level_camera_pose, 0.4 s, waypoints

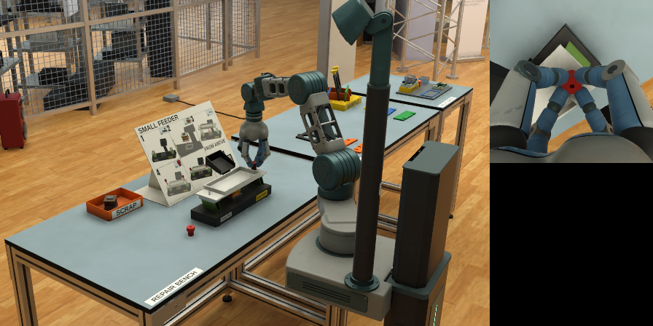R 35 863 2103, 0 100 -1, 82 -1 -57, 19, tips 0 -18 156, 19 0 157, 0 19 157, -18 0 157. Base. Camera 995, 0 38 92, 100 0 0
R509716776500600499582499443019t500500500i500500500m500500500r500500500 B500500500

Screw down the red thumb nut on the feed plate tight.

R509715776500600499584499446016t500499500i502500500m500502500r499500500
